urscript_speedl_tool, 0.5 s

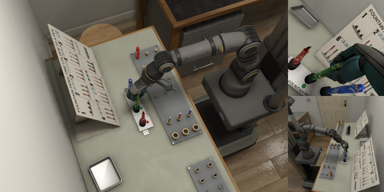R 9 1153 543, 0 100 0, -92 0 -38, 10, tips 13 28 104, 17 51 105, 3 50 105. Base. Camera 2148, 3 90 43, 100 -3 0

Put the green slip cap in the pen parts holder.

speedl(in_tool([0.000, -0.001, -0.008, 0.00, 0.00, 0.00]), a=5)
rq_move(255)
set_thumb([0.000, 0.000, 0.000])
set_index([0.000, 0.000, 0.000])
set_middle([0.000, 0.000, 0.000])
set_base([0.000, 0.000, 0.000])
